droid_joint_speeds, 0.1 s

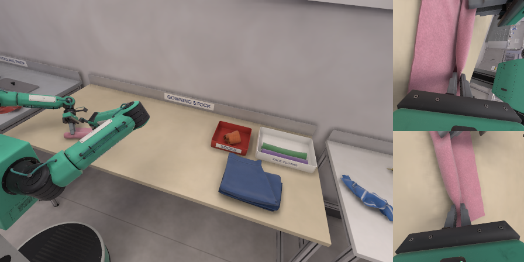R joints 111 29 -125 112 -105 36 -18, 588 -43 28, 34 36 -87, 86 24 44, 10. L joints 90 35 -108 81 -33 84 -29, 542 118 29, -63 -51 -59, -57 -21 79, 8. Torso joints 533. Base. Camera -225 -852 901, 76 18 -62, 28 -96 7

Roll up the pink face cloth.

[0.00, 0.00, 0.00, 0.00, 0.00, 0.00, 0.00, 0.94, 0.06, 0.00, 0.02, 0.11, -0.01, 0.05, 0.02, 0.82, 0.000, 0.000, 0.000, 0.00]
